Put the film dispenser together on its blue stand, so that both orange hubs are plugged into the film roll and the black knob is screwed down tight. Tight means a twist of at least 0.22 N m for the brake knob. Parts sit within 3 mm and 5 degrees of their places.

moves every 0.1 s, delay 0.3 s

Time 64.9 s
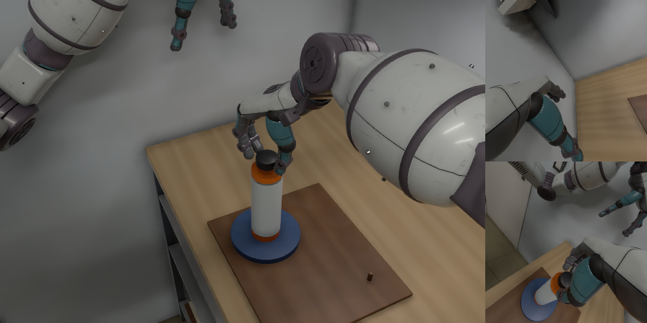C541 R511635406501600501422500562046t521525653i530591654m505591654e570577287 L482606472500600500429500430119t521513652i530370654m506370654e382630437

hold
R500500499
hold
R500500500500501500500t500504500i500497500m500497500
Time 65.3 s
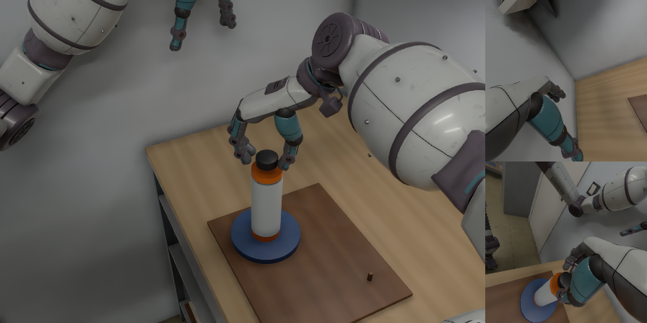C541 R511635406500600501406499535046t521525653i530591654m505591654e568583293 L482606473500600500429500430119t521513652i530370654m506370654e382630437

R500500501500502500500t500507500i500494500m500493500
R500500500500503499500t500510500i500491500m500490500e501494498
R500500500500503500500t500499500i500490500m500490500
R499500500500506500500t500506498i500498499m500501499
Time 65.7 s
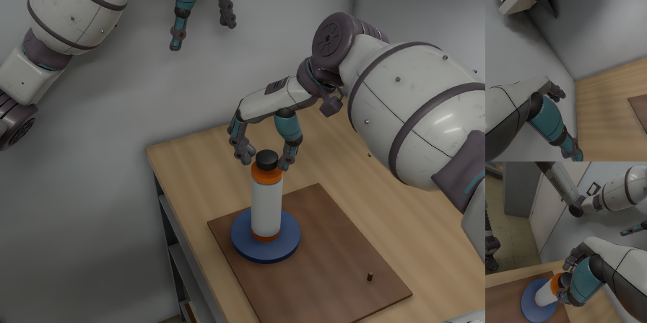C541 R511635406500600500407499537041t521527653i530588654m505589654e568583293 L482606472500600500429500430119t521513652i530370654m506370654e382630437

R499500500500511500500t502518495i499494497m501499498
R500500500500520500500t503532490i499488495m501496496
R499499501500529500500t504532490i499485495m501493497e506480480
R498498501500536500500t503532490i500483495m500491497
